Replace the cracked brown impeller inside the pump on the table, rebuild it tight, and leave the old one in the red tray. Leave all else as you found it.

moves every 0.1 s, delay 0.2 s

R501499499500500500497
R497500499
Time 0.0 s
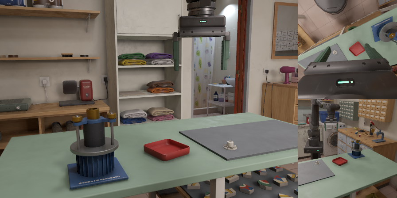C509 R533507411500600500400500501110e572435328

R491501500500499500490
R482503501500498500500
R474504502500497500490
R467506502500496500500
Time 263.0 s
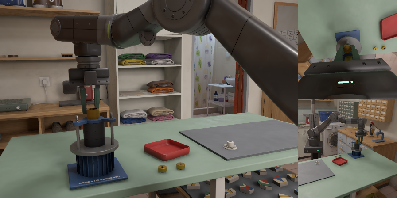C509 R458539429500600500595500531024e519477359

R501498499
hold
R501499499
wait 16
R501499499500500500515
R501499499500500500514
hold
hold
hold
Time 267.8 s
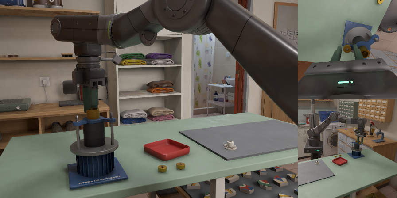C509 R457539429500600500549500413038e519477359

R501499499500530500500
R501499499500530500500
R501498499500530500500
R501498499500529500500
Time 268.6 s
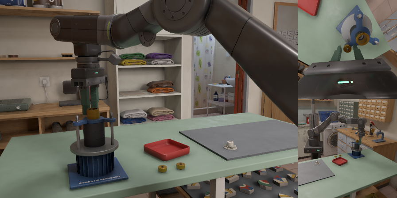C509 R457539429500600500460500409038e519477359

R502499498500530500500
R502499498500530500500
R501498499500530500500
R500499499500529500500
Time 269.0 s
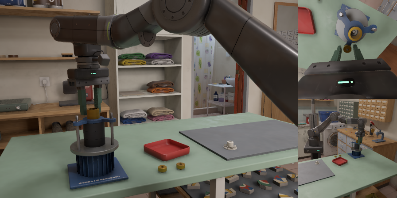C509 R458539429500600500423500437038e519477359

R501499499500526500500
R501499499500516500500
hold
hold
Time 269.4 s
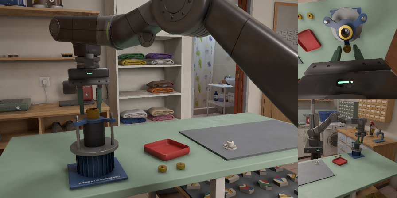C509 R457538429500600500405500469038e519478359

R502499499
hold
hold
hold
R501499498500500500496
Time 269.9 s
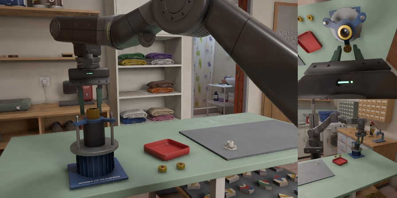C509 R458539429500600500405500469038e519478360

hold
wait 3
R501499499501500500496
hold
R501498499500500500496
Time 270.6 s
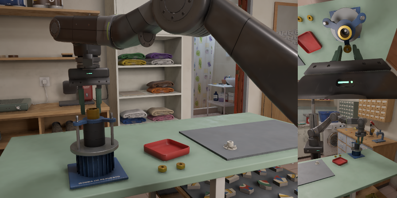C509 R458539429500600500405500469029e519477359

hold
R501499499500500500496
hold
R502499499500500500496
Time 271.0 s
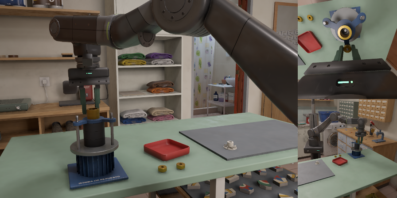C509 R457538429500600500405500469024e519478359

hold
hold
R501499499
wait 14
R501499499500496501500
R501499499500482501500
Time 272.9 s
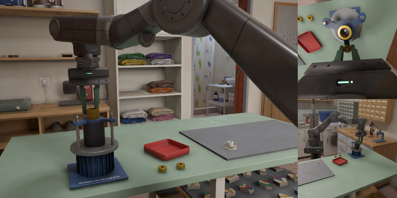C509 R457538429501600500405501469024e519478359

R501499499500468500500
R501499499500462500500
R501499499500461500500
R501499499500462500500
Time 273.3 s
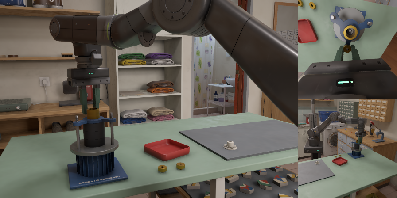C509 R457538429500600500426500433024e519477359

R501499499500462500500
R501499499500461500500
R501499499500461500500
R501499499500462500500
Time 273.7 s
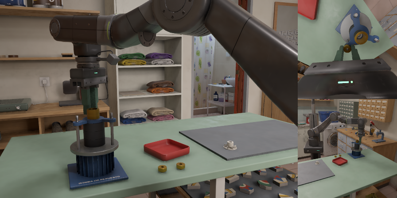C509 R457538429500600500476500403024e519477359

R501499499500462500500
R501499499500461500500
R501499499500461500500
R501499499500462500500
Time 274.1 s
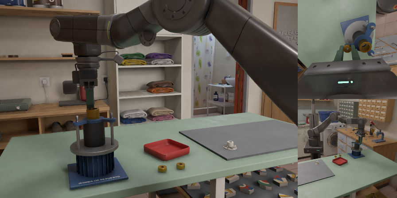C509 R457538429500600500535500406024e519477359

R501499499500462500500
R501499499500461500500
R501499499500461500500
R501499499500462500500
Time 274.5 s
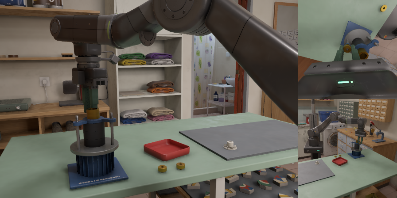C509 R457538429500600500582500443024e519477359

R501499499500462500500
R501499499500461500500
R501499499500461500500
R501499499500465500500
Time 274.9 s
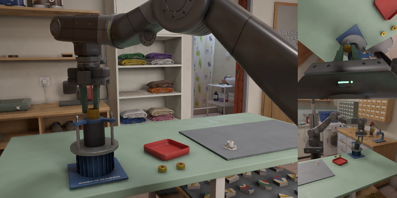C509 R457538429500600500600500499024e519477359

R501499499500480500500
R501499499500494500500
hold
hold
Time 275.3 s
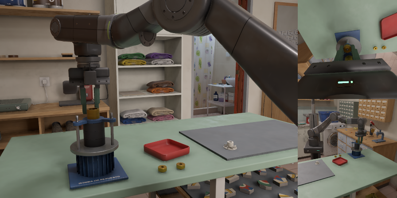C509 R458538429500600500595500531024e519477359

hold
hold
R501498499
hold
hold
R501497499
hold
R501499499
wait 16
R501499499500500500515
R501499499500500500514
hold
hold
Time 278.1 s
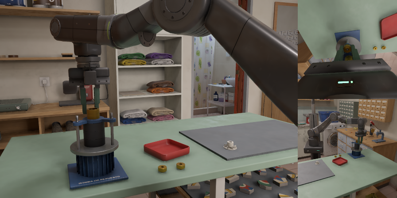C509 R458538429500600500595500531024e519477359

hold
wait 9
R501499499500505500500
R501499499500517500500
R501499499500526500500
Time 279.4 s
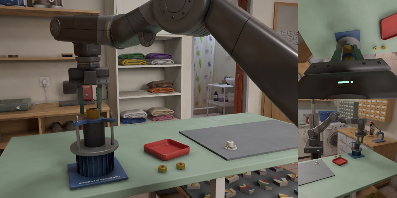C509 R457538429500600500595500530038e519477359

R501499499500529500500
R501499498500530500500
R501499498501530500500
R501498499501530500500
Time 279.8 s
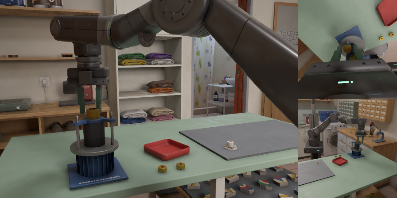C509 R457538429500600499599500485038e519478360

R501498499500530500500
R502499499500530500500
R502499499500530500500
R501499499500529500500
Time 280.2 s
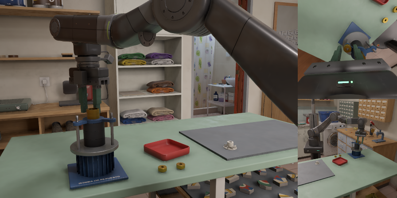C509 R457538429500600500582500442038e519477359

R500499499500529500500
R501499499500530500500
R501499499500530500500
R501499499500530500500
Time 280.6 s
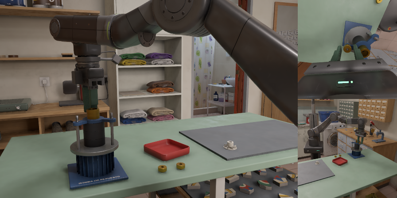C509 R457538429500600500547500412038e519477359

R501499499500530500500
R502499499501530500500
R502499499501530500500
R501498499500529501500
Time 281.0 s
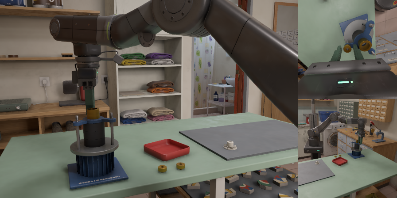C509 R457538429500600500502500400038e519477359

R501498499500529501500
R501499499500530500500
R501499498500530500500
R501499499500530500500
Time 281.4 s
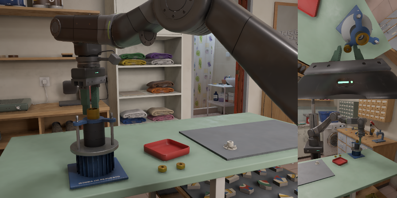C509 R457538429500600500457500410038e519477359

R501498499500530500500
R501499499500530500500
R501499499500530500500
R501499499500529500500
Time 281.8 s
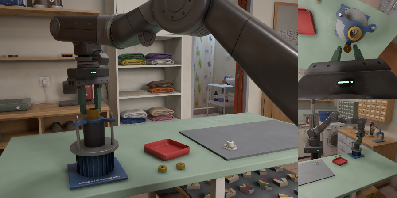C509 R457538429500600500421500439038e519477359

R501499498500525500500
R501499498500513500500
hold
hold
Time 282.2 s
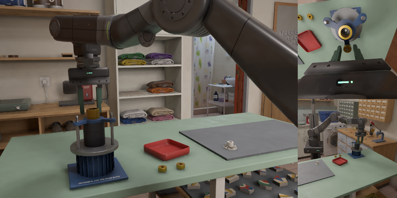C509 R457538429500600500405500469038e519477359

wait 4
R501499499500500500496
hold
hold
hold
R501499499500500501496
hold
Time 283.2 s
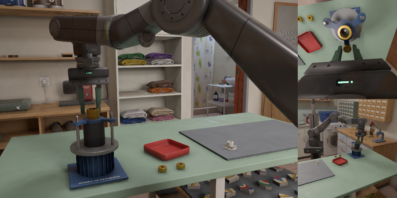C509 R457538429501600500405500469034e519478359

R502499499500500500496
hold
R501499499501500500496
hold
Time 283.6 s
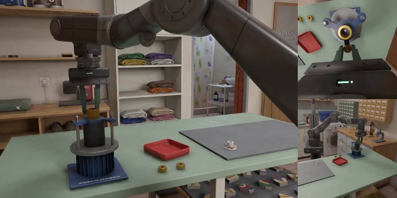C509 R458538429500600500405500469025e519477359

hold
hold
R501498499500500500496
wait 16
R501498499500494500500
R501498499500479500500
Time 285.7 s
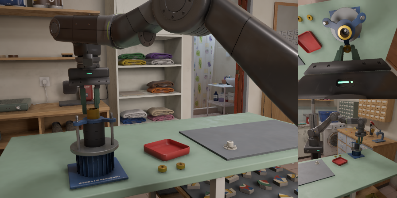C509 R457538429500600500405500469024e519477359

R501498499500466500500
R501498499500462500500
R501498498500462500500
R501498498500462500500
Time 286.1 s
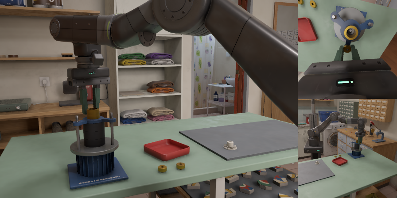C509 R457538429500600500428500431024e519477359

R501498499500461500500
R501498499500461500500
R502498499500462500500
R501498499500462500500
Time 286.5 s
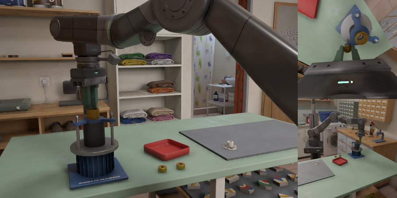C509 R457538429500600500479500402024e519477359

R501498499500461500500
R501498498500461500500
R501498498500461500500
R501498498500461500500
